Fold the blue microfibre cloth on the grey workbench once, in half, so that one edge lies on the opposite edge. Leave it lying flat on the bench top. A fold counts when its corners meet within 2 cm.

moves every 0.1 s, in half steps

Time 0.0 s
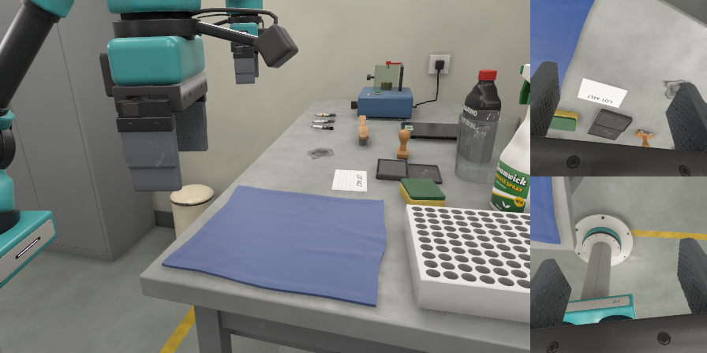C521 R478529333501600501493501400094 L491527461500600500507500600094

R500500500500500500494 L500500500500500500494
R497506510500494500500 L498508498500508500500
R490514521500484500490 L495520493500522500491
R482524538500474500500 L493534489500538500500
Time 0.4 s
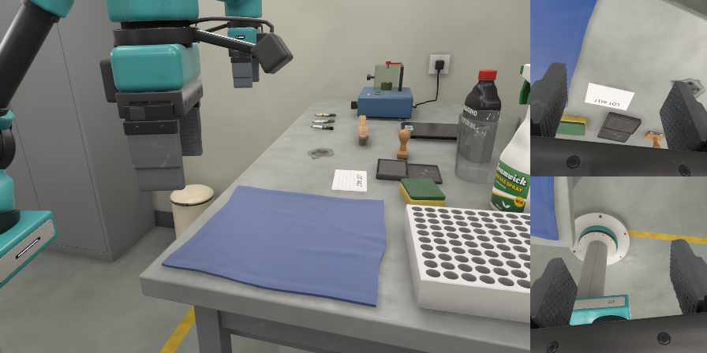C521 R477531336501600501501501400082 L490530460500600500518500598082

R477532550500464500493 L491544487500552500493
R472542559500456500500 L490556485500562500500
R469548565500452500494 L488562483500568500494
R469552565500450500500 L488564485500570500500
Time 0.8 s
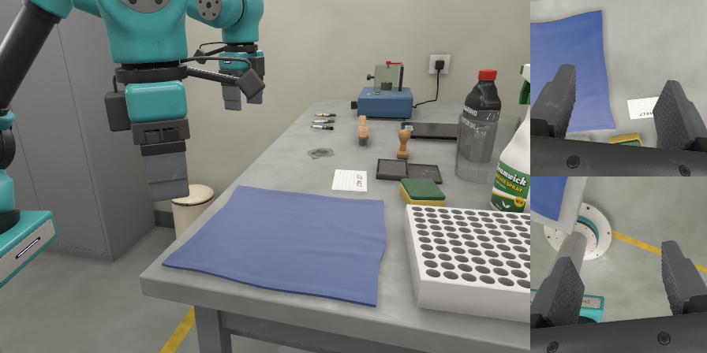C521 R471541349501600500533500406068 L488542456500600500561500579069

R469556565500450502494 L488566485500572500494
R471560561500450502500 L490566485500572500500
R474562558500450500494 L491566487500570500494
R474564554500450500500 L493566489500570498500
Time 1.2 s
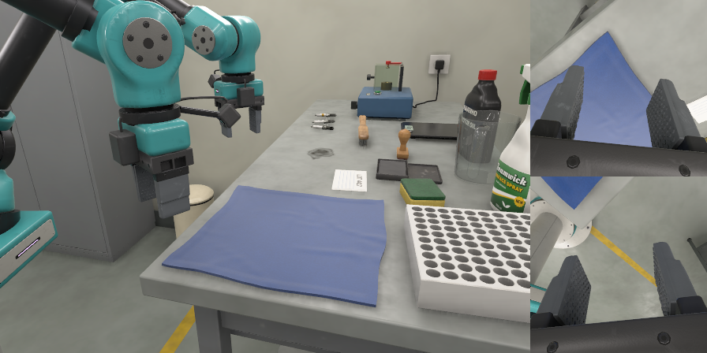C521 R465554363500600500566500425056 L486556454499600500593500537056

R474570554502450500500 L493568489500572498500
R477570548502452500500 L493564489500568500500
R482564540500456500500 L493558491500562500500
R487554531500464500500 L496548496500552500500
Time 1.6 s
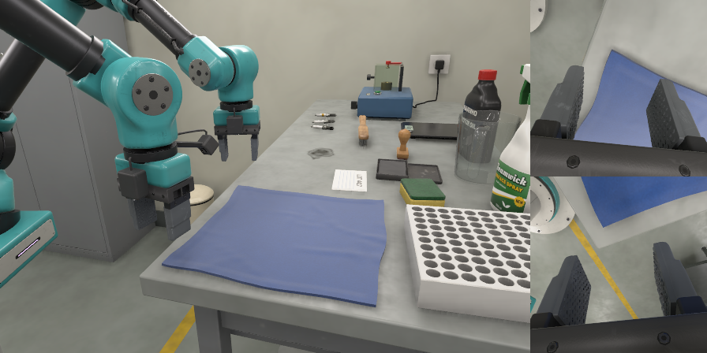C521 R461567372500600500586500449056 L484568452500600500600500494056

R490546523500470500500 L496540496500544500500
R492536515500478500500 L498530496500532500500
R495524512500484500500 L498520498500522500500
R495514506 L498512500500512500500
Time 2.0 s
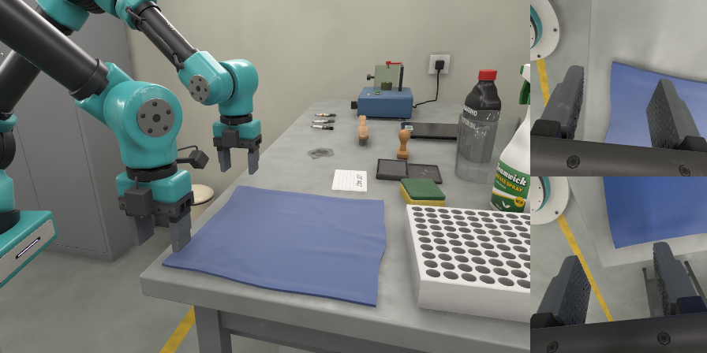C521 R459575376500600500594500466056 L484576451500600500594500467056

R498506502500496500500
hold
hold
R505508509500502500486 L497508490500500500486
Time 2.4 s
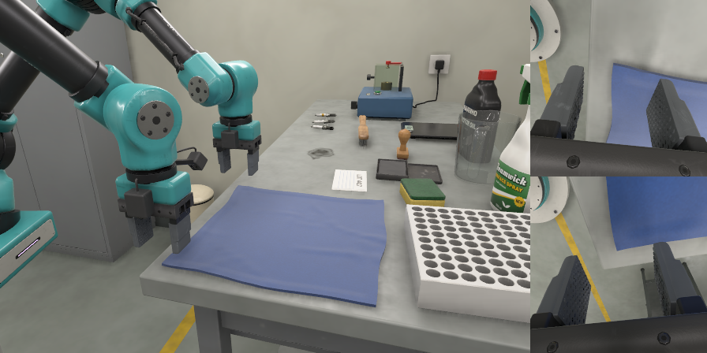C521 R459576376500600500594500467056 L484576451500600500594500466056

R510518517500502500472 L494516481500500500472
R508528519 L494526481
R505532513 L495532489
R501532506 L499534494
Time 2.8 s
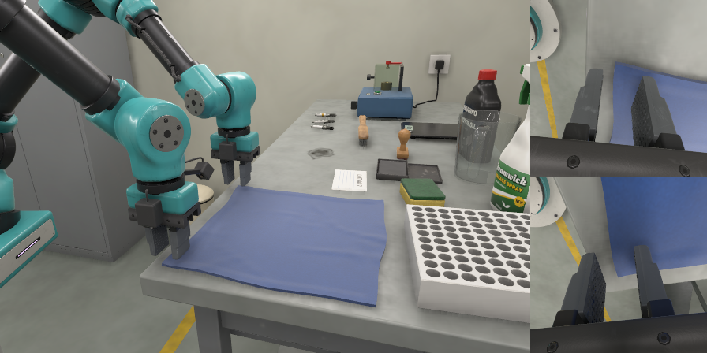C521 R460582379500600500594500466028 L482582447500600500594500466028

R500526502 L500526498
R500520500 L500520500
R500514500 L500516500
R500514500
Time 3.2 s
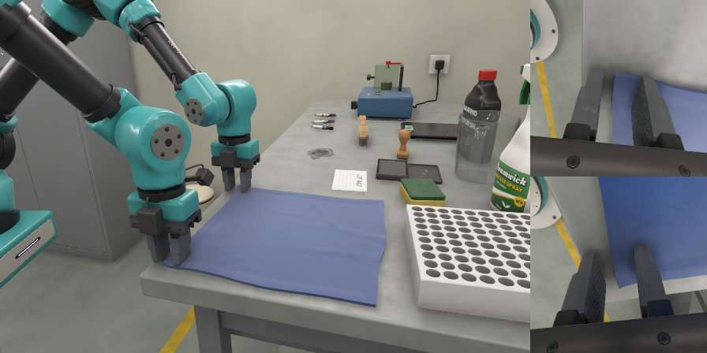C521 R460585379501600500594499466028 L482585447500600500594500466028

hold
hold
R502508498502500502493 L502506500500500500493
R506504499502500502486 L504506498500500500486
R508504497 L504506498
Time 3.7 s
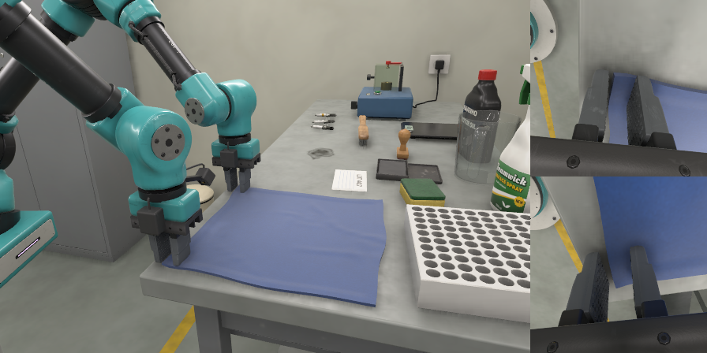C521 R461584379501600500594499466018 L483585447501600500594499466016

R504506496500500502491 L504504498500500502492
R506506497 L506506497
R506506497500500502495 L506506499502500502495
R506506497 L506506499
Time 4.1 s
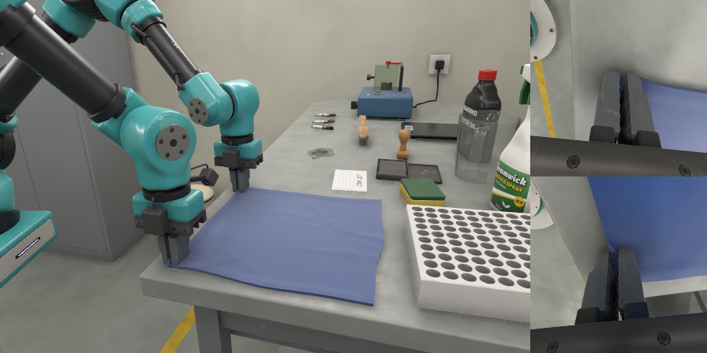C521 R463584379500600500594500466003 L484585447500600500594500466004

R506506497 L506506497
L504504498
R502502498
R500494498 L502494500
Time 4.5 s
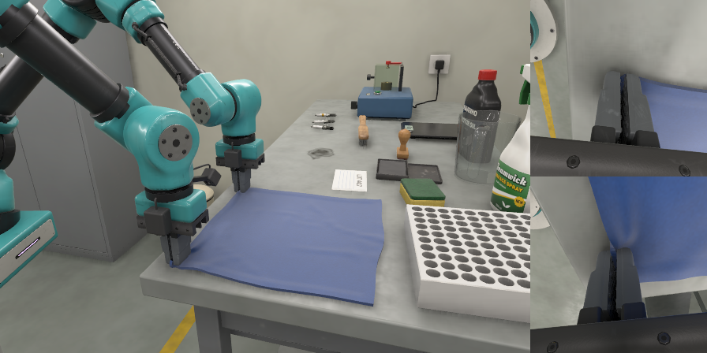C521 R463584378500600500594500466003 L485585446500600500594500466003

R502482498 L504482498
R508466497 L508466497
R513460495 L510458497
R509472495 L508470497
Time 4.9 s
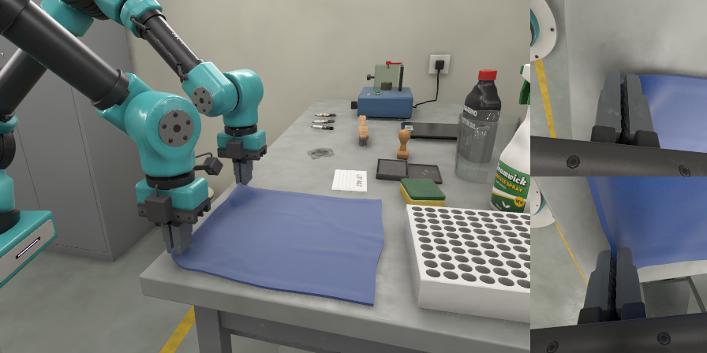C521 R465578378500600500594500466003 L487579446500600500594500466003

hold
R500498500 L500500500
hold
R502496500 L502496500
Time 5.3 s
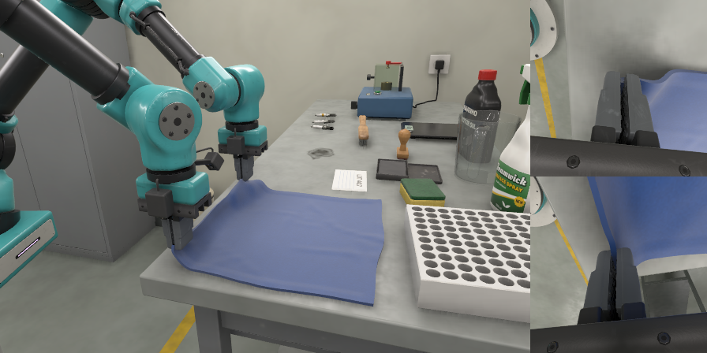C521 R465577378500600500594500466003 L487578446500600500594500466003

R513480495 L513480495
R527460491 L525460491
R544446483 L544448485
R561444478 L560446480
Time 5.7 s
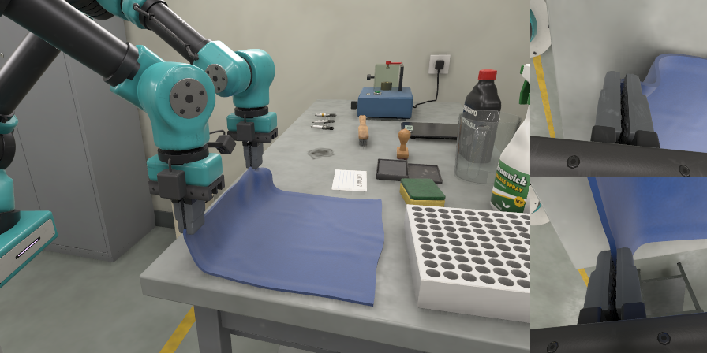C521 R473568375500600500594500466003 L494569443500600500594500466003

R577454472498500498500 L577454474497500494500
R590468469498500496500 L588466469496500485500
R596486466499500494500 L594482468492500477500
R598500464497500492500 L596498466489500469500
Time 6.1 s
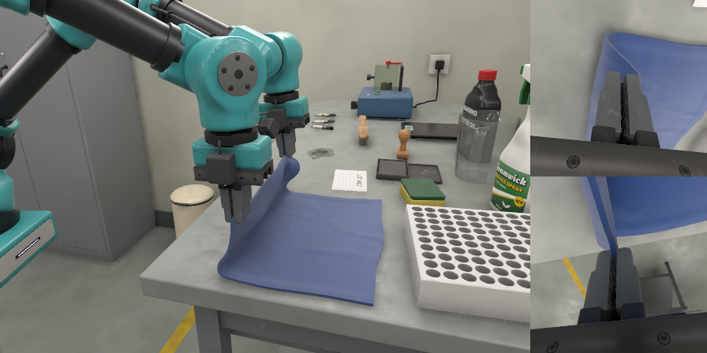C521 R492562368503600499594497466003 L513562436512599495593487467003

R598514466495500487500 L598514466486500462500
R596526468495500487500 L596524468486500460500
R596538466495500487500 L596532468486500460500
R590544467495500489500 L590538469488500465500
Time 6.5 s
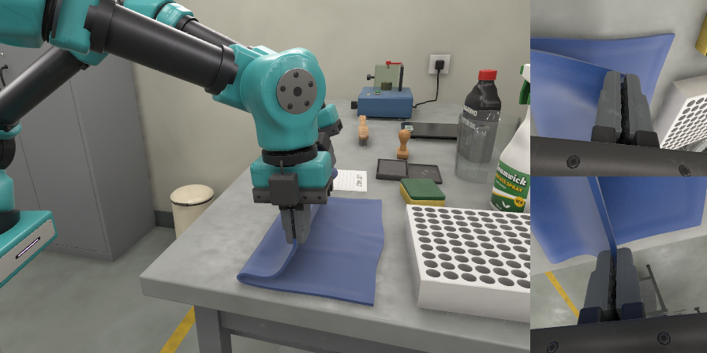C521 R512568360511599496593488466003 L534568429538592486586460469003

R582546470497500492500 L581542472491500473500
R571546475499500494500 L571544475494500481500
R558540480498500496500 L558538480495500487500
R546534485 L546532485
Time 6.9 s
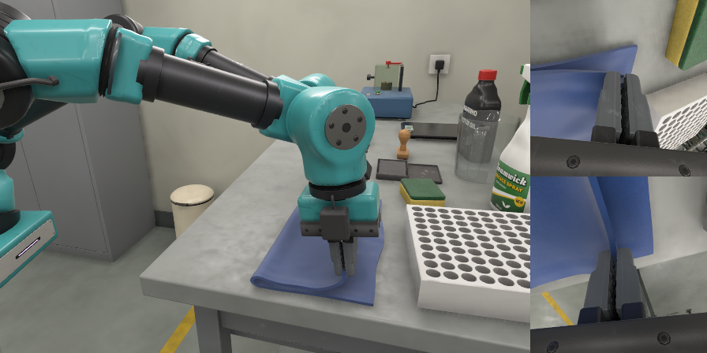C521 R525576356514599495593485467003 L547576425548586483581449471003

R533524489 L533522489
R523520492 L523520492
R510510497 L512508497
R504504498
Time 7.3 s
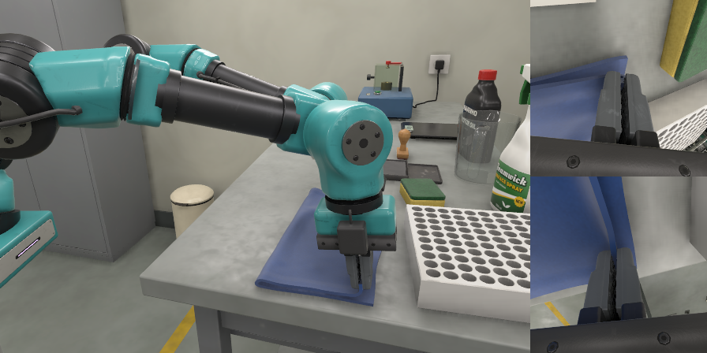C521 R531580354514599495593485467003 L552579423548586482581448471003

hold
R500500500
R500500500 L500502500
R506504499 L502506496
R512508497500500500513 L507508495500500500513
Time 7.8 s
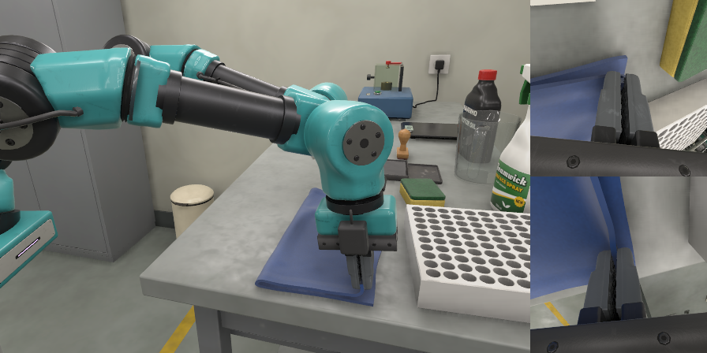C521 R531580354514599495593485467003 L552580423548586482581448471003

L505504494
R504500500500500500521 L502496498500500500524
R502496500 L502490498
R502496500500500500517 L502490498500500500518
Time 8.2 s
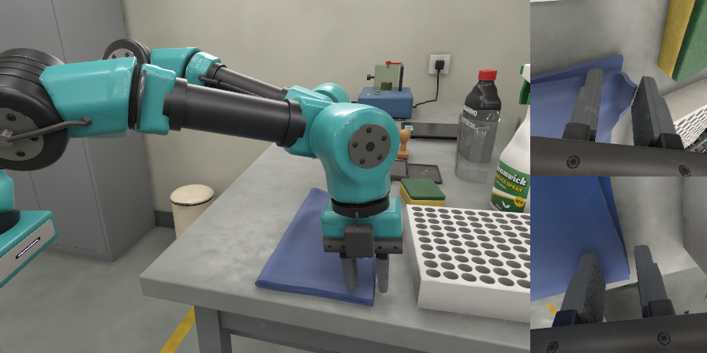C521 R532580354514599495593485467030 L553579422548586482581448471030

R502492498 L500486498
R502486500500500500507 L502482500500500500507
R500474500 L500472502502500502500
R494462497500500502516 L497462506503500506516
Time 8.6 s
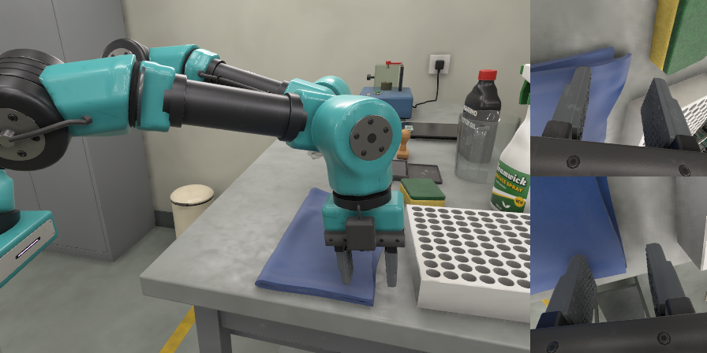C521 R533577353514599495593485467046 L553576422548586483581449471046

R483444494502500502500 L490444515503500510500
R469434491502500502524 L481436526505500513524
R451428485502500504500 L471432541505500513500
R440432480501500506524 L466440553504500515523
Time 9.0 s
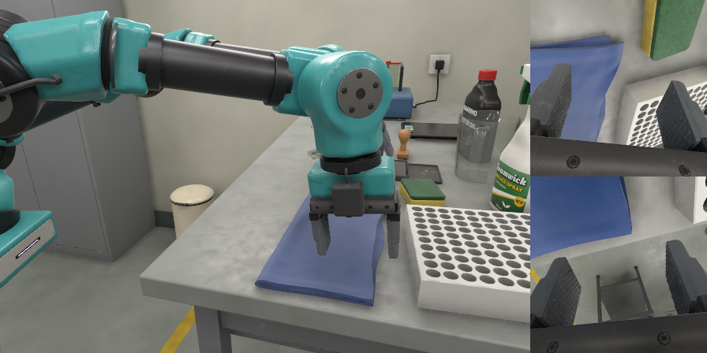C521 R526564351512599496593487467078 L549562427541590485585457469079

R438442479 L464448558504500515500
R440454480502500504500 L466460553504500515500
R450466483 L471470543505500511500
R465478488 L479484530503500508500
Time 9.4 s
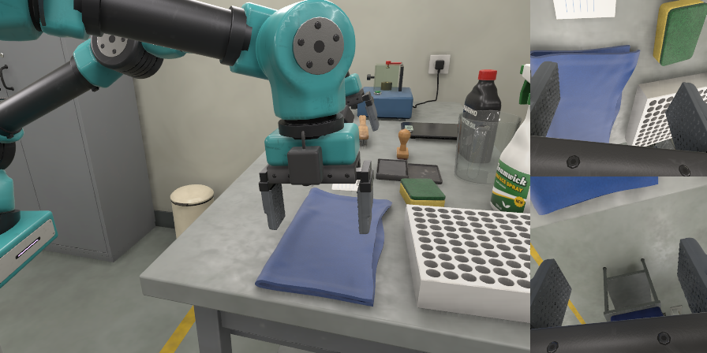C521 R514553347510599497594489467094 L542553438532594488588466468094

R481490494500500502500 L488490517
hold
hold
hold
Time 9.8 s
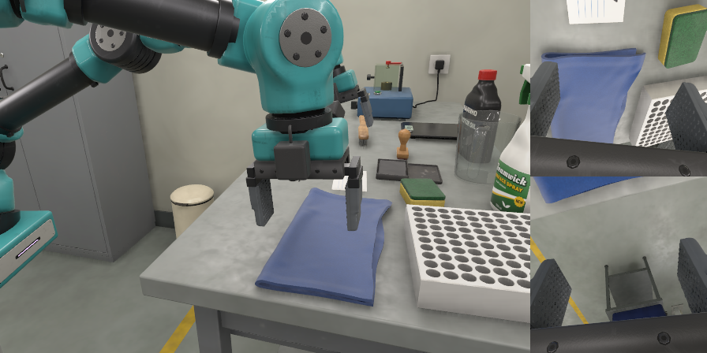C521 R511552346509600497594490467094 L541552441530595489589468468094

L491512489500496498475
L478528476500494496460
L468542464498492496460
L462554460498490496460
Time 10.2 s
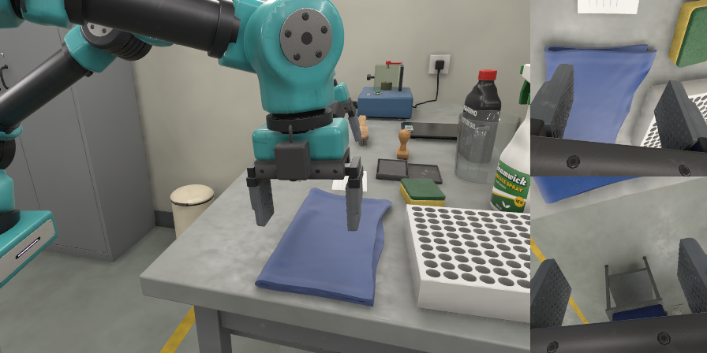C521 R511552346509600497594490467094 L536559435533594490590466473067

L462564460499488494460
L466572464497488494460
L475572473497490494460
L484562482498494496460
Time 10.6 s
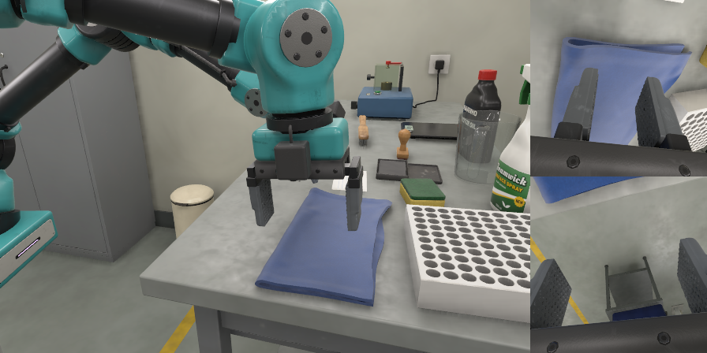C521 R511552346509600497594490467094 L529574428538592491590461480031

L491552491500496498464
L496540498
L498528498
L500518500
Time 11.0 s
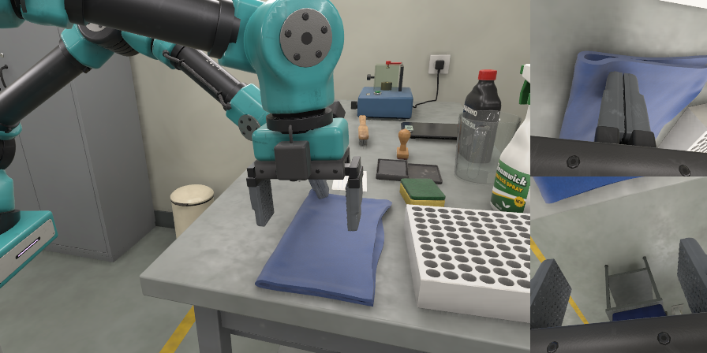C521 R511552346509600497594490467094 L528582427539592492590461481000

L500506500
hold
hold
L498500502
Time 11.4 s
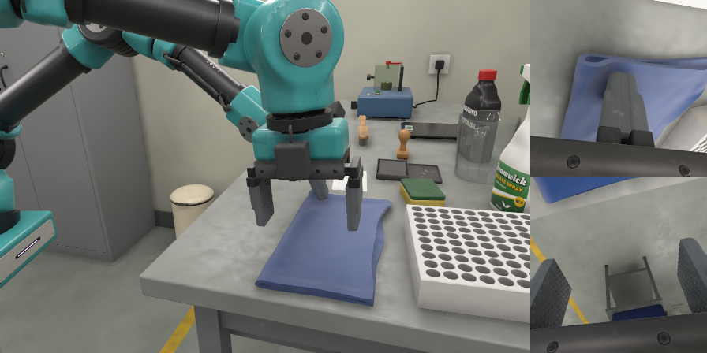C521 R511552346509600497594490467094 L528582427539592492590461481000

L494498503
L491498505
L489498507
L489500507
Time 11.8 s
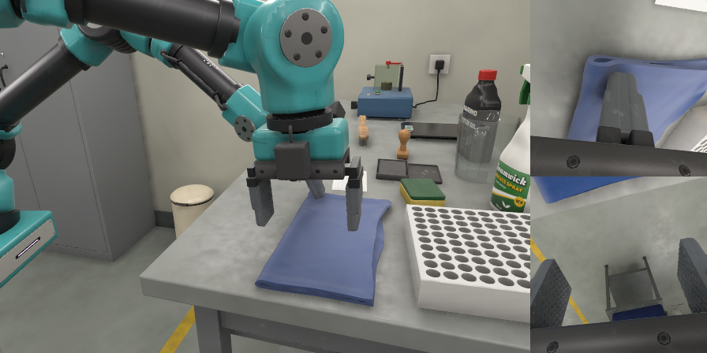C521 R511552346509600497594490467094 L527582428539592492590461481000

L489500505
hold
hold
hold
L498502500
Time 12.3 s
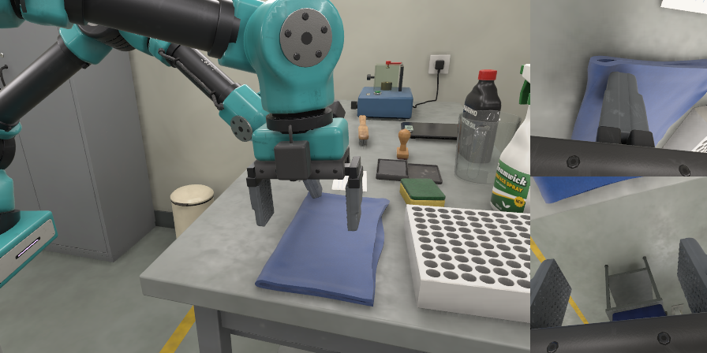C521 R511552346509600497594490467094 L525582429539592492590461481000

L496504502
L494502503
L492500503
L491500505
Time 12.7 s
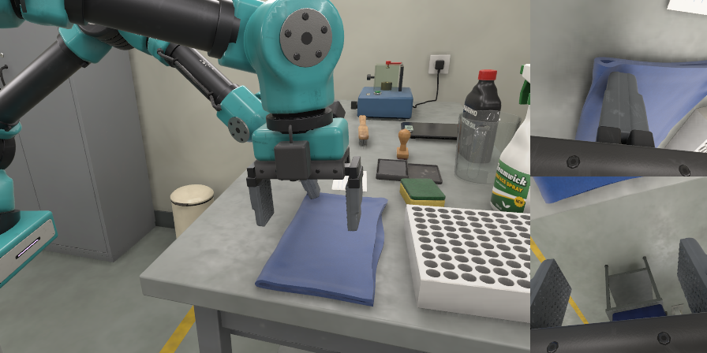C521 R511552346509600497594490467094 L524582429539592492590461481000

L493500505
L496500504
L498500500
hold
hold
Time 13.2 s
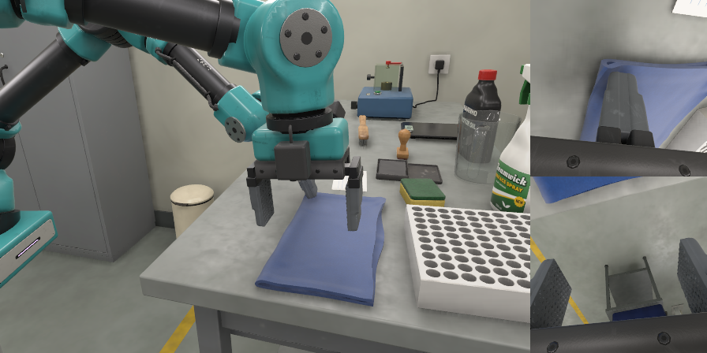C521 R511552346509600497594490467094 L523582430539592492590461481000

L496500502500500498500
L494500503499500494500
L492500503499500494500
L490502503499500494500
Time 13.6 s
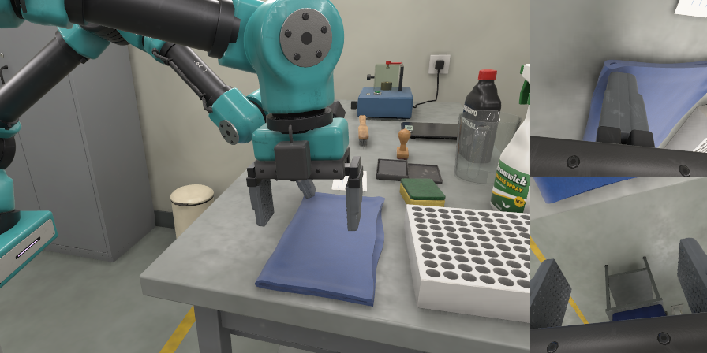C521 R511552346509600497594490467094 L522582431541591492589458482000

hold
L498500502
hold
hold
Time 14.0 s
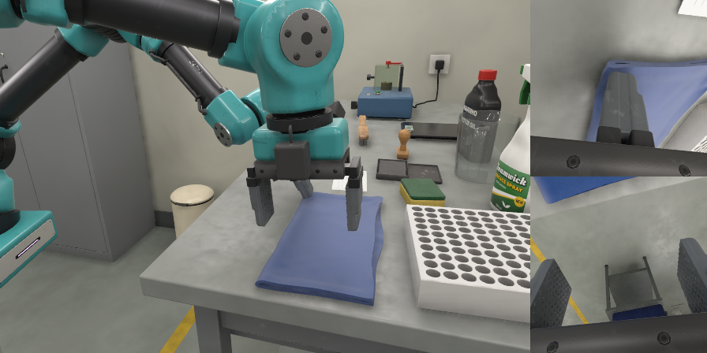C521 R511552346509600497594490467094 L521582431543590491588456482000

L506484499498502498500
L517468496499502494500
L541464490499502492500
L566468483497502490500
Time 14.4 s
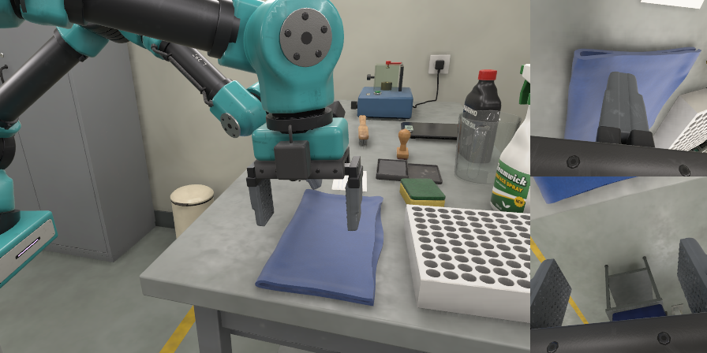C521 R511552346509600497594490467094 L527576429547588490586452481000

L587480477497502488500
L595490476498502486500
L601506475498502486500
L599512476498502486500
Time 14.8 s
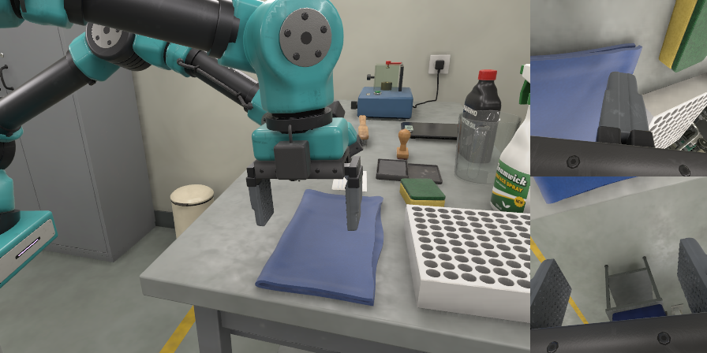C521 R511552347509600496594490467094 L545575425554583487581445481000

L587520479497502490500
L570518483499500492500
L554518488
L537514490
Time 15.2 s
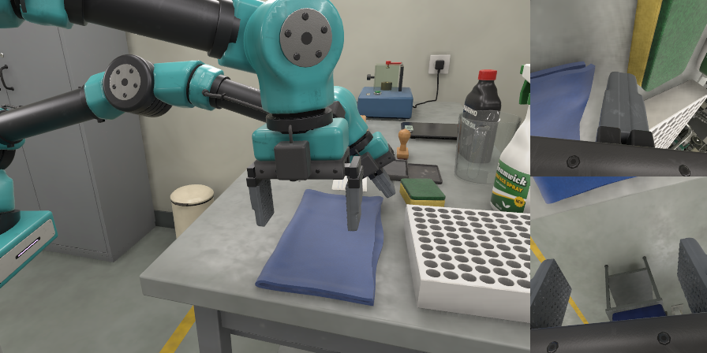C521 R511552346509600496594490467094 L561579421558580486578440481000

L521508494
hold
hold
hold
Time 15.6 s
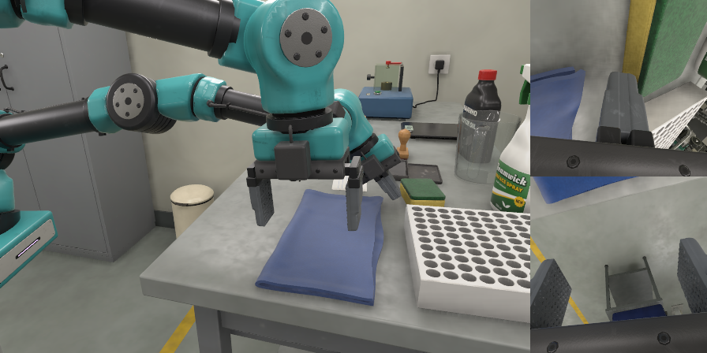C521 R511552346509600497594490467094 L563580420558580486578440481000

L493480505500502502500
L485456510502502504530
L471436523503504510500
L458432536504506519540
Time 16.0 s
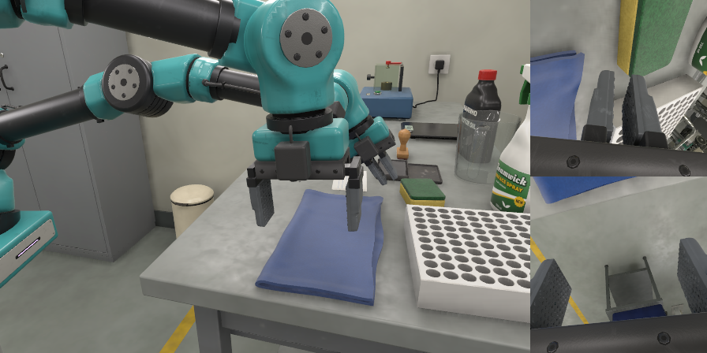C521 R511552346509600497594490467094 L559570424554583486580444478016

L448428551507508525540
L442434556509510529540
L442442558507510527540
L446452555506508521540
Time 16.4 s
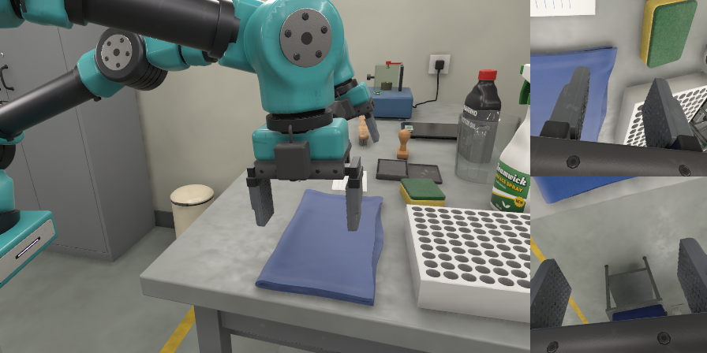C521 R511552346509600497594490467094 L547556435537592488587461470052

L457466544505504513540
L469478531501502506537
L482490518
L495496508500500502500
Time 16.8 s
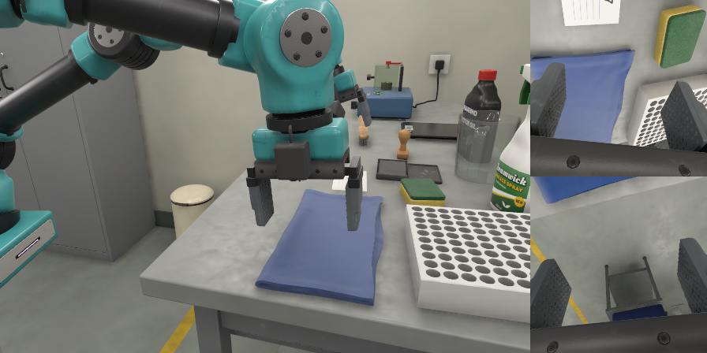C521 R511552346509600497594490467094 L541552441533594488588465468088

hold
hold
hold
hold
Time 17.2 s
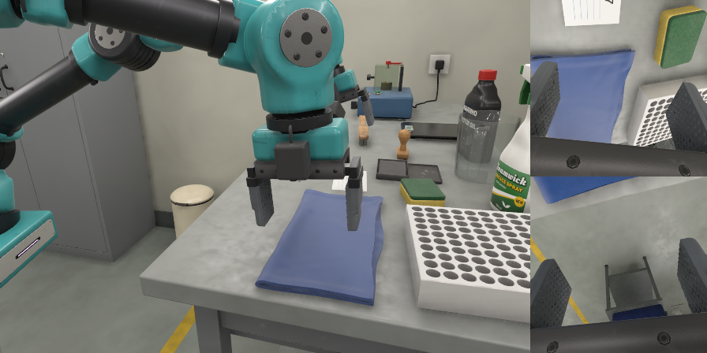C521 R511552346509600497594490467094 L541552441532594488588465468094

hold
hold
hold
hold
